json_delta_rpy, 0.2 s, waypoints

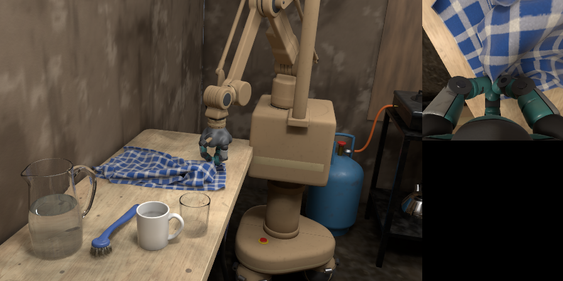R 240 487 57, 0 0 -100, 77 -64 0, 0, tips 0 -13 114, 9 5 113, -8 4 112. Camera -14 1713 592, 20 -91 -35, -97 -23 4

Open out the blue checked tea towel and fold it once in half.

{"arm": {"position": {"x": 8.8, "y": -50.5, "z": 15.3}, "rotation": {"roll": 0.0, "pitch": 0.0, "yaw": 0.7}, "thumb": {"thumb_x": 0.0, "thumb_y": 7.9, "thumb_z": -5.7}, "index": {"index_x": -9.9, "index_y": -6.0, "index_z": -10.0}, "middle": {"middle_x": 8.4, "middle_y": -4.6, "middle_z": -8.6}}}
